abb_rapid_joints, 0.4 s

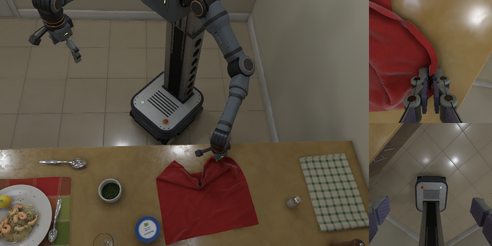R joints 106 -23 11 7 -115 25, 606 26 406, 0 0 -100, 0 -100 0, 106. L joints 7 62 68 54 -92 -50, 384 627 19, -13 8 -99, -52 -86 0, 5. Torso joints 808. Camera 918 759 1295, -39 -24 -89, -66 75 8
T_ROB_R: MoveAbsJ [105.8,-22.9,10.9,6.7,-115.4,25.0], vmax, fine, tool0;
T_ROB_R: g_MoveTo 106.0;
T_ROB_L: MoveAbsJ [6.7,61.5,68.1,54.4,-91.6,-50.1], vmax, fine, tool0;
T_ROB_L: g_MoveTo 4.7;
Set_torso [808.1];

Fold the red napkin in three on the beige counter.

T_ROB_L: MoveAbsJ [7.6,62.3,67.9,54.9,-92.8,-49.5], vmax, fine, tool0;
T_ROB_L: g_MoveTo 0.0;
